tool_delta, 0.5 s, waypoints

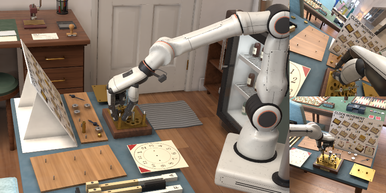R -37 830 1482, -5 100 -1, -99 -5 -12, 0, tips 21 51 176, 23 81 179, 9 64 89, -14 61 79, -31 59 72. Base. Camera 913, 3 45 89, 100 -7 0

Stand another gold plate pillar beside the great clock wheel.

R500500500500500500508t500492500i499509499m500499502r500499502l500499502 B500500500
